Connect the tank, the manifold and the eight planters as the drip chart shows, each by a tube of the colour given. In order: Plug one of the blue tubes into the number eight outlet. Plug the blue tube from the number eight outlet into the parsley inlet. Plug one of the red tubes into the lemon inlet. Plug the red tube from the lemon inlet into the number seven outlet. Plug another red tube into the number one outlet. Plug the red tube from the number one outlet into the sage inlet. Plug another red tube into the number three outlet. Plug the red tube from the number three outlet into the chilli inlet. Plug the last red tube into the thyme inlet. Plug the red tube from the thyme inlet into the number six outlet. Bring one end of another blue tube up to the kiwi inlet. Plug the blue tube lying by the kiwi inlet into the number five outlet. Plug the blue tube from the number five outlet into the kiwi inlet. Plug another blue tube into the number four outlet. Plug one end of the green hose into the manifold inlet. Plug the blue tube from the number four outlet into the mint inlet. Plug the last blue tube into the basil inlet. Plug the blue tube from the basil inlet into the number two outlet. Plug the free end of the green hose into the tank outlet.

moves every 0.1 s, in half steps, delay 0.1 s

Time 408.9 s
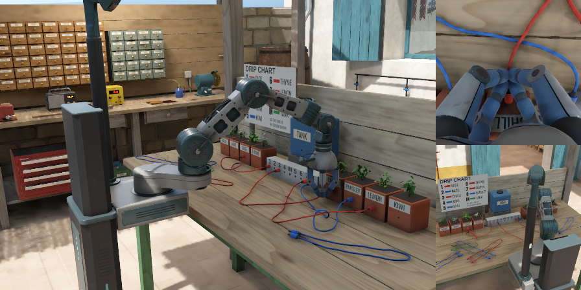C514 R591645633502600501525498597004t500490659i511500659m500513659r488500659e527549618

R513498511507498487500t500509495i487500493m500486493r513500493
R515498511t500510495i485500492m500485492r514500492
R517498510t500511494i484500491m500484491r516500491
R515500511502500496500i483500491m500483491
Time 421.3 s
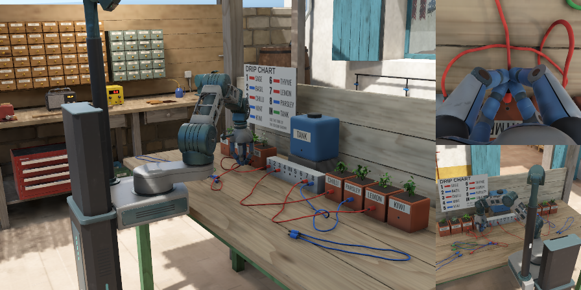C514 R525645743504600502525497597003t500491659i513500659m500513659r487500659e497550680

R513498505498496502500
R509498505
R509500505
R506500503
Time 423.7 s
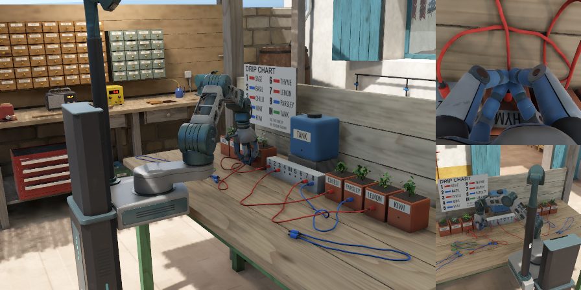C514 R530645745509599505520493598004t500490657i512500657m500513658r487500658e498551681

Rt500488501i511500501m500509500r490500500
Rt500496500i506500501m500506500r495500500
Ri502500500m500502500
R500496500t500501500i499500500m500499500
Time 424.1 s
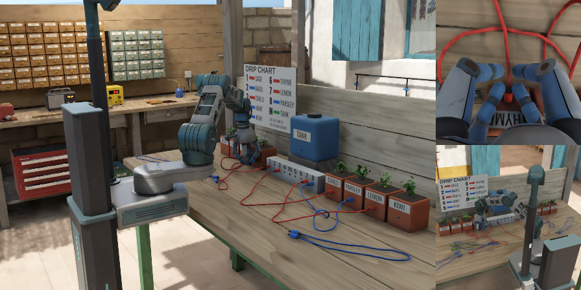C514 R530645745509599505520493598025t500478657i522500658m500522657r480500657e498551681

R490482497t500501500r498500501
R471466493500498500500r498500501
R443458489500490500500r500500501
R420458488498480500500
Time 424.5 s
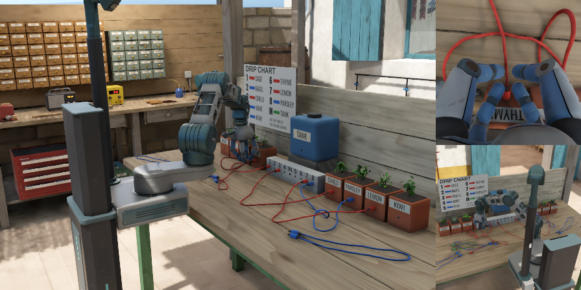C514 R526640744509599506519493598023t500479657i521500657m500521657r478500658e496548679

R413466490498460502500r501500500
R415474496496444504500
R422480499496432504500
R426484501496428502500
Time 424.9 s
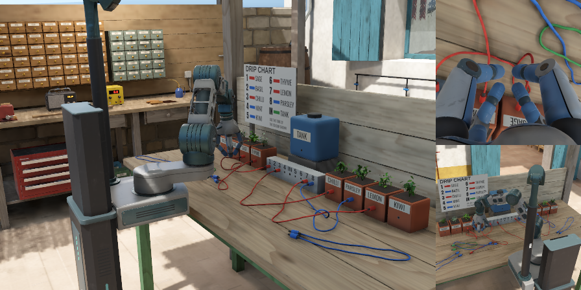C514 R508633743506600507487494599023t500479657i521500657m500521657r479500658e489541674

R430486501496426502500
R434488502496424502500
R436490506496424502500
R434492506496424500500
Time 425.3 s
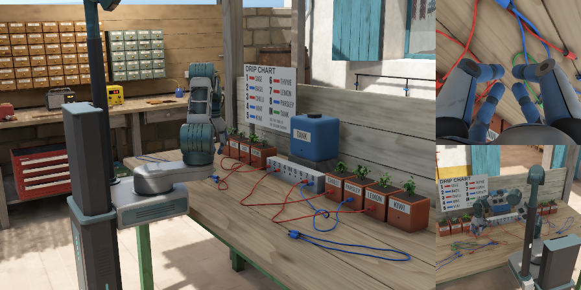C514 R493630743501600506436496577023t500479657i521500657m500521657r479500658e484539672

R434492506496424500500e481506508
R434490506496422498500
R434488506496424498500
R429488509496426498500
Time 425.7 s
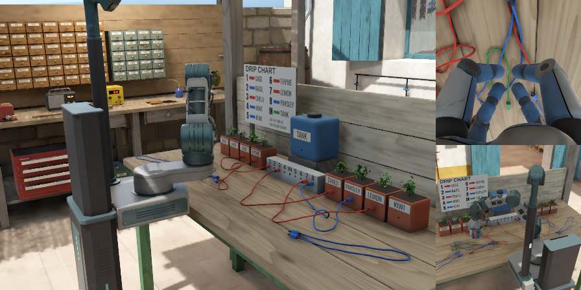C514 R479628744499600503405498530023t500479657i521500657m500521657r479500658e480539674

R427490511496430498500
R427490511498434498500
R427492513498444498500
R431494511498456498500
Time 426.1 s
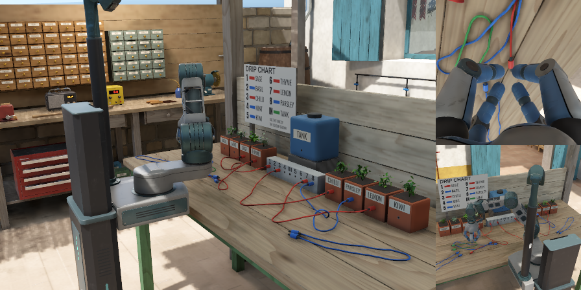C514 R465626746499600501401499485023t500479657i521500657m500521657r479500658e473539677

R443496512500476500500
R459496508500492500500
R478498502
R492500501
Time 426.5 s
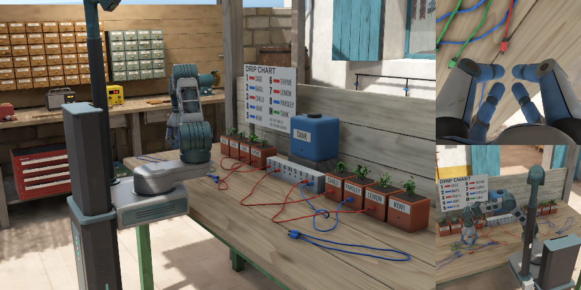C514 R453625748500600500407500464023t500479657i521500657m500521657r479500658e467540681

hold
hold
R518500500500512500500
R534500503500524500500
R538500502500526500500
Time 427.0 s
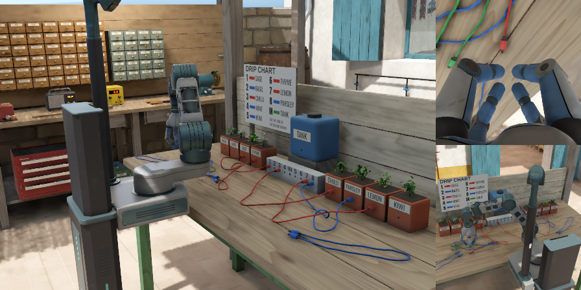C514 R453625748500600500405500467023t500479657i521500657m500521657r479500658e467540681

R530500501500520500500
R516500500500512500500
hold
hold
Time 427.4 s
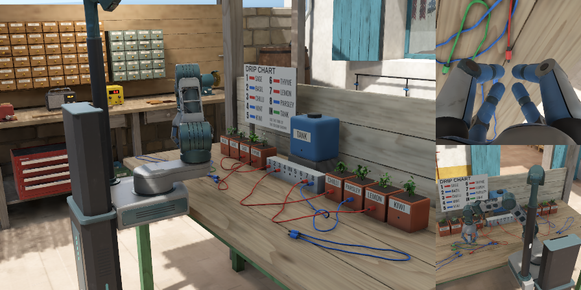C514 R459625749500600500402500482023t500479657i521500657m500521657r479500658e470540680

hold
R500534498t500505500i495500500m500495500r505500500
R502568498
R504590498t500502500i498500500m500498500r502500500
